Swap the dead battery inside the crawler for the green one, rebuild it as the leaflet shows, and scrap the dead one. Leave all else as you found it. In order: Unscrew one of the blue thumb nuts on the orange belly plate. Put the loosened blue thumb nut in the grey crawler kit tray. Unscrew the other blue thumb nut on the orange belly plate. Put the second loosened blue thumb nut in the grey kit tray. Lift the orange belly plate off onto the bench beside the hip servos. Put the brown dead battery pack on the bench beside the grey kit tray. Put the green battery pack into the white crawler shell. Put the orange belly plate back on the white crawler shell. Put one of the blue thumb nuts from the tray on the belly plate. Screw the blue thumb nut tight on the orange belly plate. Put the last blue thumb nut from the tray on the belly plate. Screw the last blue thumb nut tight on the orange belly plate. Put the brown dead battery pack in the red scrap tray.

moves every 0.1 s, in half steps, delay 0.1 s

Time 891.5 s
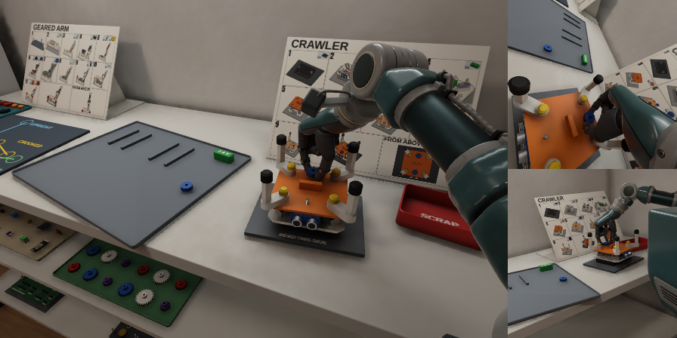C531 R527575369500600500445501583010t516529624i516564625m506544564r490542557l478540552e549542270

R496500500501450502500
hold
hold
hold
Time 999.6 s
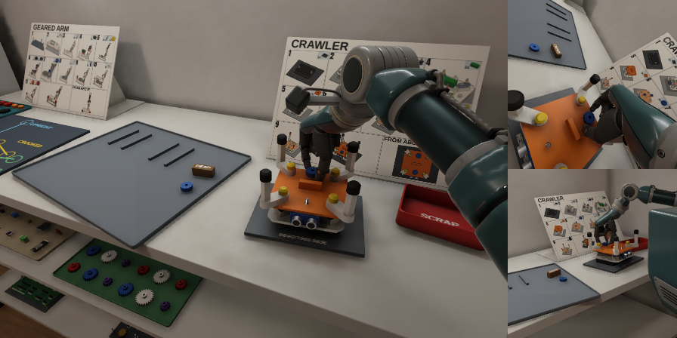C531 R527574369500600499459501591017t515524624i515570626m507543569r490541561l478540555e550541268

R496504500500414500500m500500502r500500502l501498503
R497504499501452502500m500500502r500500502l501499503
R497500499500484500500m500501502
Rr500500502
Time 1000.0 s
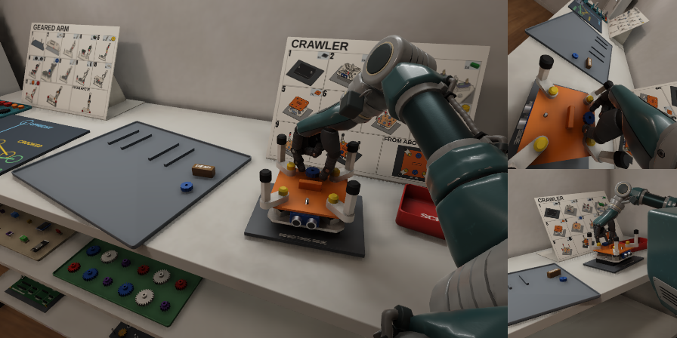C531 R526575369500600500421500562017t515524624i515570626m507542572r490541564l479538558e545547278

R497500499r500499501l500501501
Rm500501501
Rt499505500i500494500
hold
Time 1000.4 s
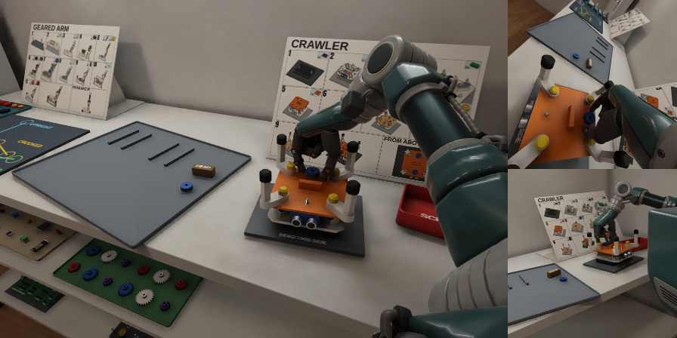C531 R526575369500600500421500561016t515525624i515569626m507543574r490540566l479539559e545547279

R498500501499504498500t500505500i501494500
R498500501499506498500t500502499i500496499
R497502499500510500500t501508498i501491498m500500499r500500499l500500499
R497502499502516499500t501514496i502486495m500500497r500500497l500500497
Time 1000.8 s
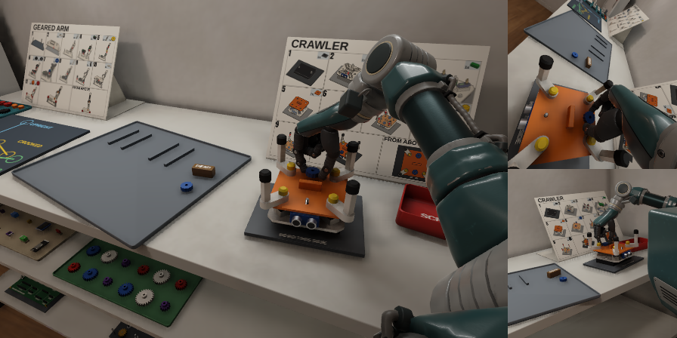C531 R527575369500600499423501564012t515527624i515565626m507544574r490540566l479539559e545547278

R498500501502536499500t502516495i503485495l501500497
R498502501499568498500t502517495i502485495m500500497r500500497
R497500499500594500500m500500497r500500497l501501498
R497502499502602499500m500500497l500500498
